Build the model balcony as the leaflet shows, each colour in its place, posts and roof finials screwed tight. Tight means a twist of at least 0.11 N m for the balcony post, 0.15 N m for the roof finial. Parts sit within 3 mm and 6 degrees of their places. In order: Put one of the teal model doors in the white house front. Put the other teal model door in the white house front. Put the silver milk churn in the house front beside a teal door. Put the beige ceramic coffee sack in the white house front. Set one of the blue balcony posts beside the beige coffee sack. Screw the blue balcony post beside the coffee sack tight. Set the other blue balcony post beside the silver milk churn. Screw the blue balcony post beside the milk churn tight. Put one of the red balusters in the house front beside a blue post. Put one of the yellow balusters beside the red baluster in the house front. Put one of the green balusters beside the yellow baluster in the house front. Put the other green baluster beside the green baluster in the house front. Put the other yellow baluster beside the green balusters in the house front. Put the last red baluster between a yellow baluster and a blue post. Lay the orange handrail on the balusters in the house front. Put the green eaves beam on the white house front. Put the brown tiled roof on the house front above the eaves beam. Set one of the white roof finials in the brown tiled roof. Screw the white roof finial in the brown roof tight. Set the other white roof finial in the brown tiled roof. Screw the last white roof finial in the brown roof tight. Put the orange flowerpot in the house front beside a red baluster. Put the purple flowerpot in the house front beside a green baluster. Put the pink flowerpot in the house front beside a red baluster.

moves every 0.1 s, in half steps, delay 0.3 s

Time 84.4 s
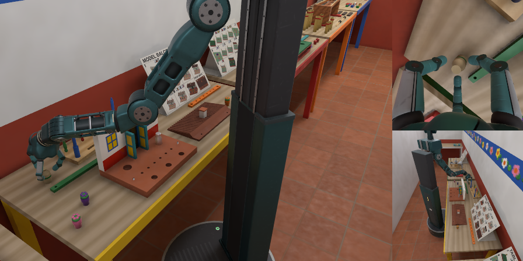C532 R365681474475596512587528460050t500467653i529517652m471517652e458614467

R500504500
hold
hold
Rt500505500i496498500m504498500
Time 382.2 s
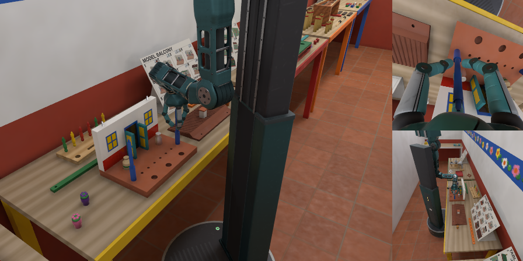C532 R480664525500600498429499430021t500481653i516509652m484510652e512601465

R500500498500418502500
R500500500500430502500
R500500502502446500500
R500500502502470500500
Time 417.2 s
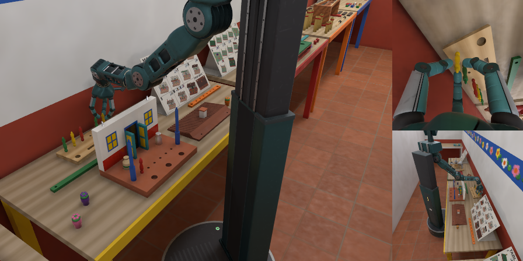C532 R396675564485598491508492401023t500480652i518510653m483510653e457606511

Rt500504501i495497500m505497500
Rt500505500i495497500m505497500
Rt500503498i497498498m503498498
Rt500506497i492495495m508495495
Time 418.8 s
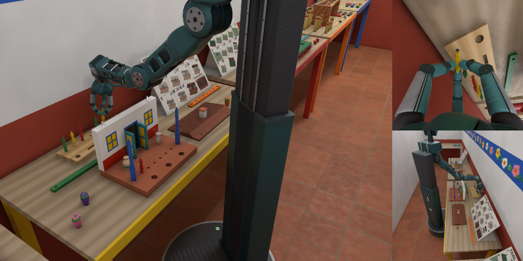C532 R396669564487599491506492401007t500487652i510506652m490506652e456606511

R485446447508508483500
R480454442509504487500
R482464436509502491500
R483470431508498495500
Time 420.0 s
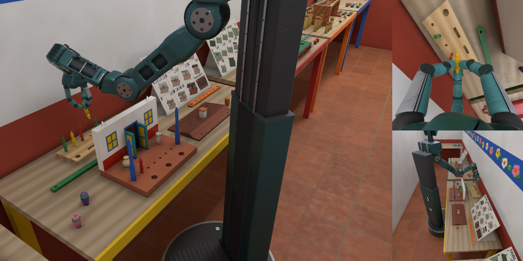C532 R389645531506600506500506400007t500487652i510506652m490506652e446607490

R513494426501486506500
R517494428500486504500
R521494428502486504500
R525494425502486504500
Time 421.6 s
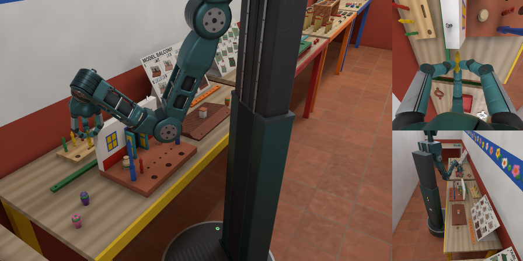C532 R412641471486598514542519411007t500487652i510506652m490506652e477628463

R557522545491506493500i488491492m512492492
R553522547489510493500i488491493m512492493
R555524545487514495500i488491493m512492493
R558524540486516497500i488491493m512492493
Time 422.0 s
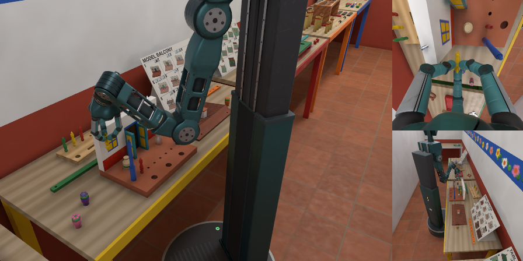C532 R426645474487599510545515412007t500487652i510506652m490506652e490633467

R562524534484520500500i488491492m512492492
R563526528482524500500i488491492m512492492
R556528517482528500500i488491492m512492492
R547530505484530502500i488491493m512492493
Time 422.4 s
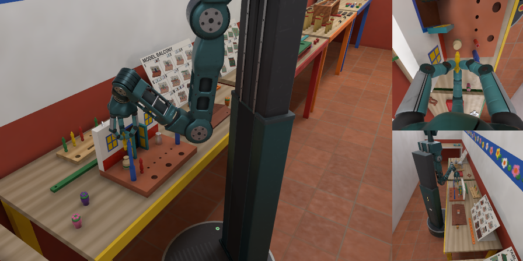C532 R438650483491600501537505407007t500487652i510506652m490506652e501634471

R538532498488532501500i488491493m512492493
R528532495494534501500i488491493m512492493
R520532494498532502500i488491492m512491493
R512532495500528502500i488491492m512491493
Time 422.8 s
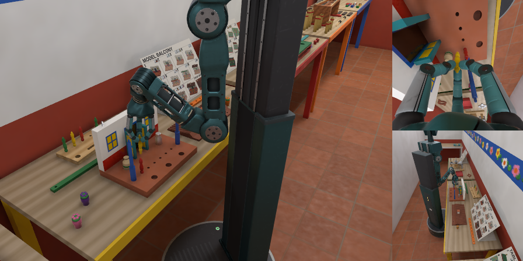C532 R450656487489599490517492402007t500487652i510506652m490506652e514634471

R506530497502522502500i488491492m512491493
R502526498504516502500i488491492m512491492
R500520500504510502500i488491492m512491492
R502516500i488491492m512491492
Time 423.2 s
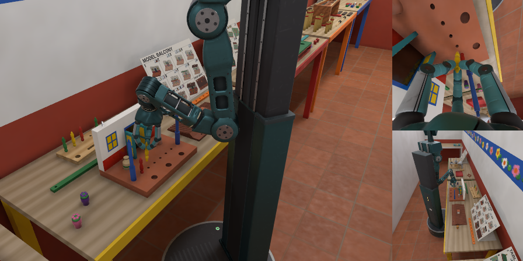C532 R455662486486598489496489401007t500487652i510506652m490506652e522633471

R502508500500502500500i488491492m512491492
Ri488491492m512491492
Ri488491492m512491492
Ri488491492m512491492
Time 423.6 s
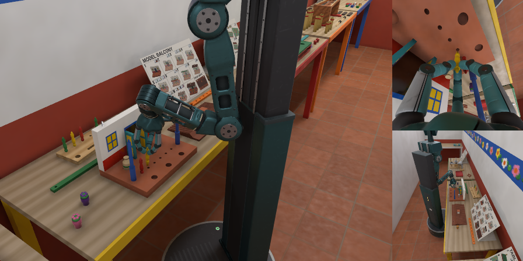C532 R455668486483598493486491401007t500487652i510506652m490506652e524632472

Ri488491492m512491492
R500502500502500498500i488491492m511491492
R498504498504500496500i488491492m511491492
R498504498504500496500i488491492m511491492
R498502498502500496500i488491492m511491493
R498502500501500494500i488491492m511491493
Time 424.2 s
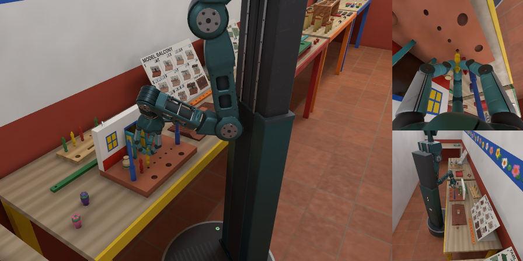C532 R455668486484599494485491402007t500487652i510506652m490506652e524632472

R498504500i488491492m511491493
R500502500502500498500i488491492m511491493
R500500500t500511494i488491492m511491493
Ri489491492m511491493
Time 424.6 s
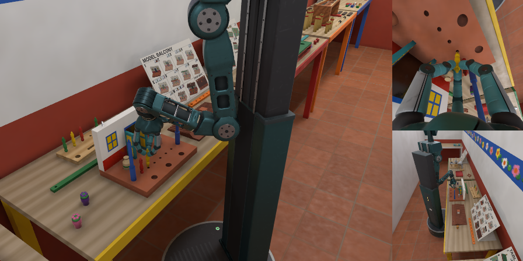C532 R455669486488599496485494401007t500487652i510506652m490506652e522633472

Ri488491492m511491493
Rt500511495i488491492m511491493
R500502500i488491493m511491493
R502504500i488491493m511491493
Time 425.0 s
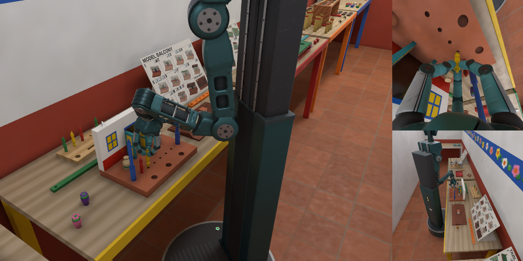C532 R455669486489599497485495401007t500487652i510506652m490506652e521633472

Ri489491492m511491493
R502502500i488490492m511491493
Ri488490492m511491493
Ri489491492m511491493
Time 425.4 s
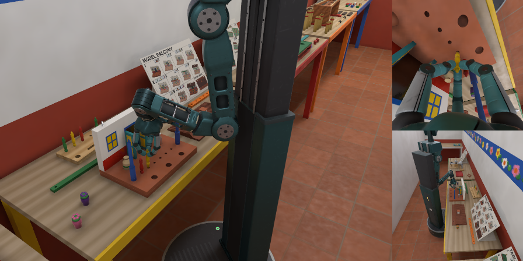C532 R455669486489599496485495401007t500487652i510506652m490506652e521633472

Ri489491492m511491493
Ri489490492m511491493
Ri489490492m511491493
Ri489490493m511491493
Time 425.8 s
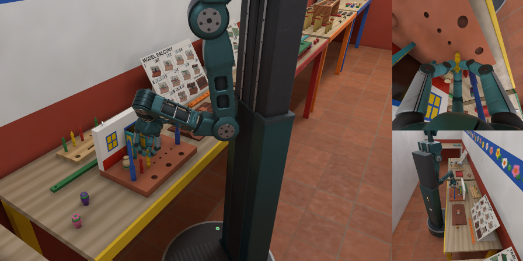C532 R455670486489599496485495401007t500487652i510506652m490506652e522633472

R500502500i489490493m511491493
Rt500511494i489490493m511491493
R500504500i489490492m511491493
R500504500i489490492m511491493
R500504500i488490492m511491493
Ri489490492m511491493
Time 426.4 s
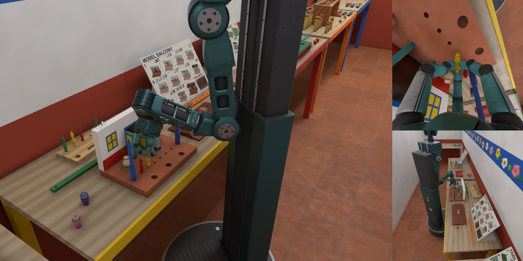C532 R455670486489599496485495401007t500487652i510506652m490506652e522633472

R500502498i489490492m511491493
R500504498i489490492m511491493
R500506500i489490493m511490493
R498506500i489490493m511490493
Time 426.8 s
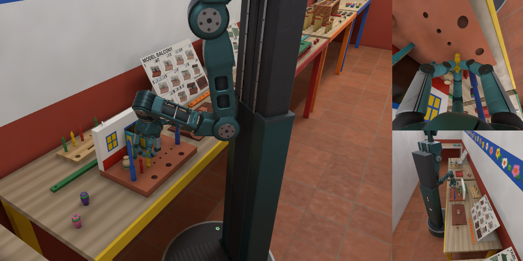C532 R455671486489599496485495401007t500487652i510506652m490506652e522633472

R498506500i489490493m511490493
R498504500i489490492m511490493
R500504500i489490492m511490493
R500504500i489490492m511490493
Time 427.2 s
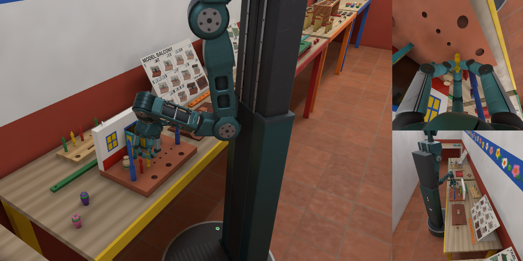C532 R455672485489599496485495401007t500487652i510506652m490506652e522633473

R500504498i489490493m511490493
R500504498i489490493m511490493
R500506500i489490493m511490493
R500506500i489490493m511490493
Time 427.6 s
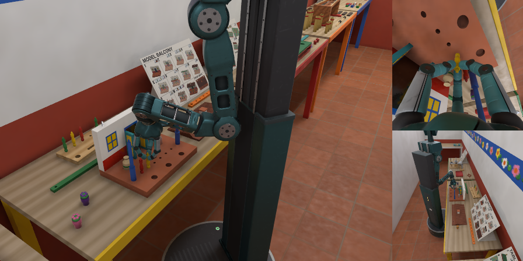C532 R455673485489599496485495401007t500487652i510506652m490506652e522633473

R500500500i489490493m511490493
Ri489490493m511490493
Ri489490493m511490493
R500500500i489490493m511490493
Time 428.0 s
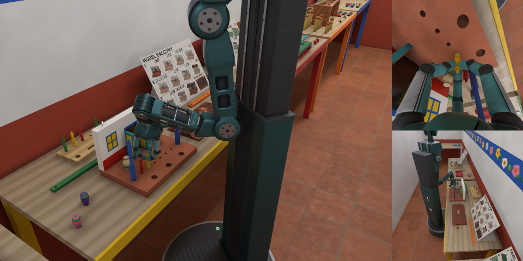C532 R455674485488599497485495401007t500487652i510506652m490506652e522633473

Ri489490493m511490493
Ri489490493m511490493
Rt500507497i493493496m507494496
Rt500502499i498498499m502498499
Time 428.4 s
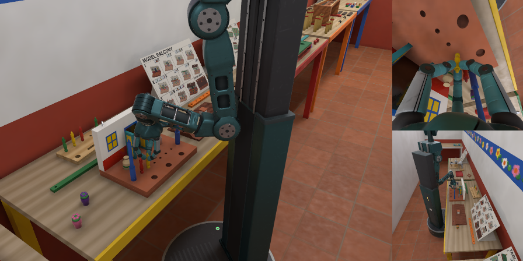C532 R455673485489599496485495401007t500487652i510506652m490506652e522633473

Rt500499500i501500500m499500500
Rt500499500i501501500m499501500
Rt500498500i502501500m498501500
Rt500498500i502501500m498501500
Rt500497499i503501499m498501499
Rt500498500i503502500m497502500
Rt500499500
hold
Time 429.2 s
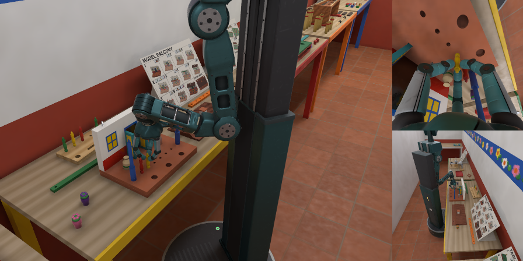C532 R455673485489599496485495401014t500484652i513507652m487507652e522633473

hold
hold
R500492500
R500482500
R498472500500498500500
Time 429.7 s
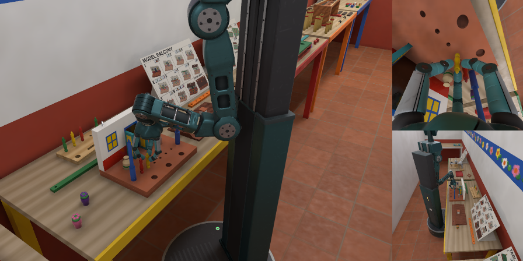C532 R455673485489599496485495401019t500482652i515509652m485509652e522633473

R496462502500494500500
R493450507502490504500
R487444513505484506500
R480438520507482505500
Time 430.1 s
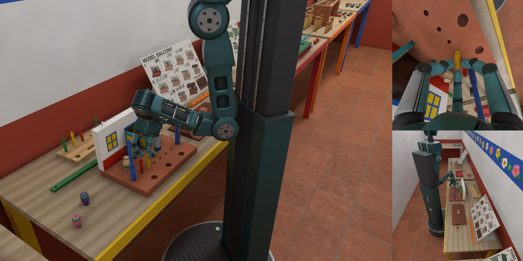C532 R455669485489599496486495401019t500482652i515509652m485509652e521633473

R475436527509484507500
R467440531511488507500
R461444536513492505500t500498500i502501500m498501500
R460448538513496505500
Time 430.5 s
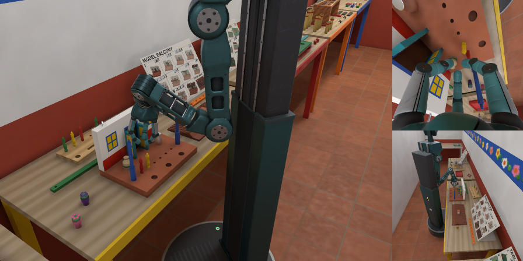C532 R451656489485599499498498400019t500482652i515509652m485509652e516634472

R460452542513496505500m498501500
R458456546510496501500
R455462549510498499500
R451470551510498497500
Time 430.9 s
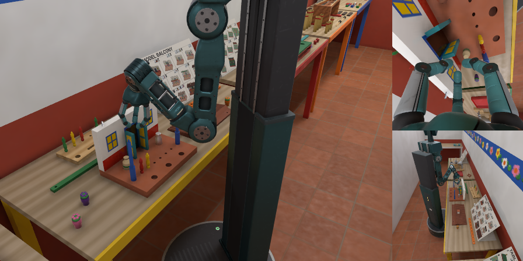C532 R444645496481598505503506400021t500481652i517510652m484509652e504634472

R449478553508498495500
R449492555503496494500
R449504555501492492500
R449518553497492492500
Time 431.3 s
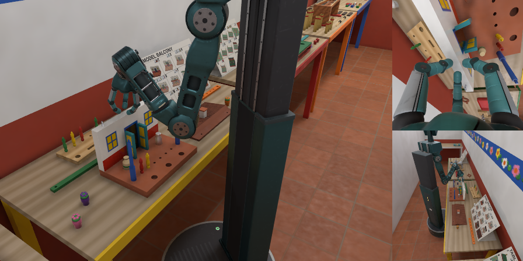C532 R433636508482598512506514401023t500480652i517510652m483510652e489632475

R447528550495492492500
R448534547495492494500
R450536545496492496500
R452540545494492497500
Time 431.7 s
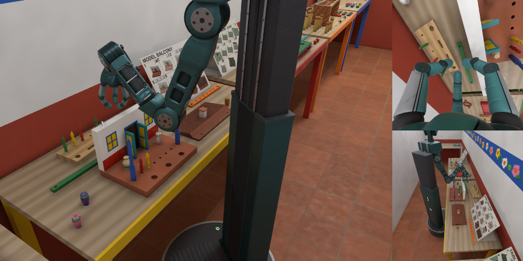C532 R422638520488599511511512401023t500480652i517510652m483510652e477629481

R454542545494492497500
R454540547496492498500
R453538549496492500500
R453536551498492502500
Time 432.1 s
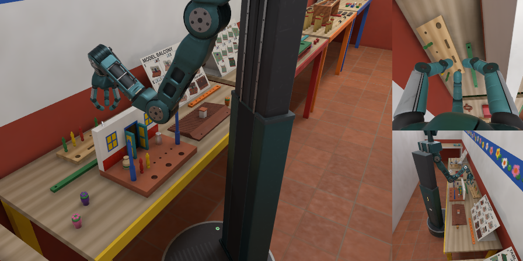C532 R411646530492600505518507402023t500480652i517510652m483510652e471625487

R455534551498492502500
R457534549498492502500
R459534548500492500500
R464538542500492498500
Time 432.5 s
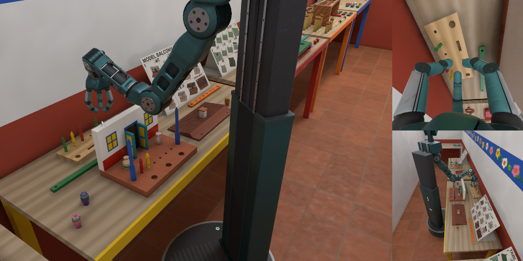C532 R402653540493600502523504403023t500480652i517510652m483510652e465620493

R469544535498492498500
R478546524496492498500
R487544513494492497500
R494542505
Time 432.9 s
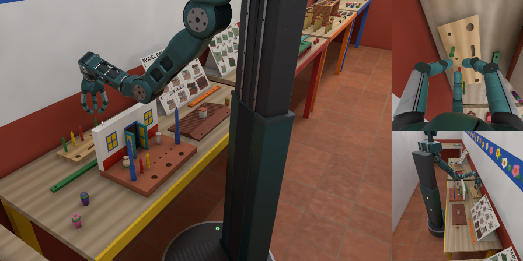C532 R393661551495600500529502404023t500480652i517510652m483510652e458613500

R496540500
R498532498500500500500
R500520498
R500510498
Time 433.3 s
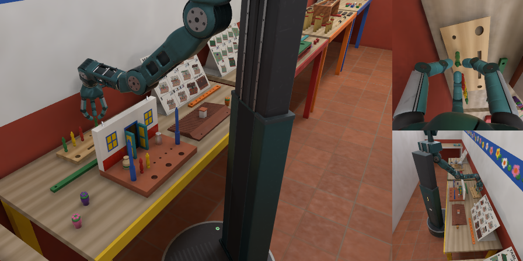C532 R390671555497600496534497406023t500480652i517510652m483510652e454608505

hold
hold
R502500500
hold
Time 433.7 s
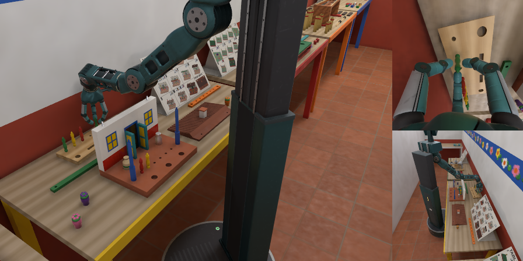C532 R390675554498600496534497406023t500480652i517510652m483510652e453607505

R500500500t500502500i498499500m502499500
Rt500504500i496498500m504498500
Rt500504500m504498500
R500500500t500504500i496498500m504497500
